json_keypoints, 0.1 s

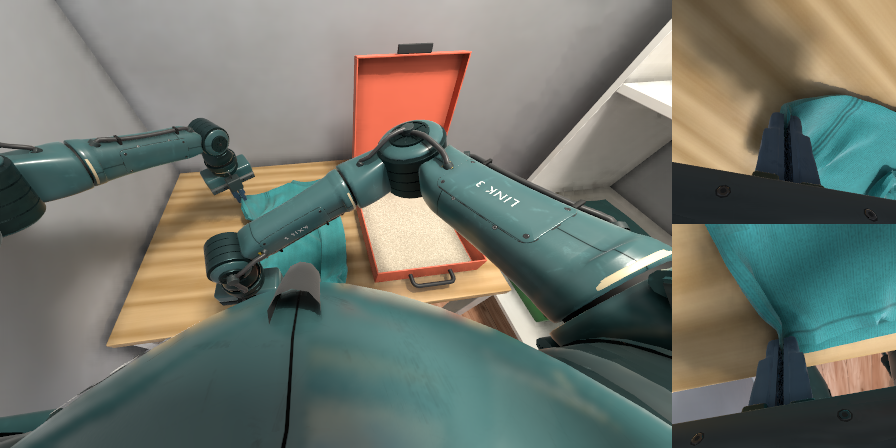R 284 129 29, 0 1 -100, 0 -100 -1, 3. L 588 205 63, 13 3 -99, 48 -87 4, 3. Base. Camera 103 -10 534, 60 -8 -80, -13 -99 0
{"right": {"points": [283.4, 128.3, 149.1, 283.6, 140.6, 29.2, 283.5, 118.1, 29.0]}, "left": {"points": [571.6, 201.0, 182.1, 593.2, 194.6, 63.7, 582.1, 214.8, 62.8]}, "base": [0.0, 0.0, 0.000]}

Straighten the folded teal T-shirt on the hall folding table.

{"right": {"points": [282.8, 121.9, 153.2, 282.9, 137.0, 33.7, 282.9, 117.1, 32.9]}, "left": {"points": [568.3, 190.7, 197.5, 593.8, 187.7, 79.8, 585.1, 206.2, 79.3]}, "base": [0.0, 0.1, 0.000]}
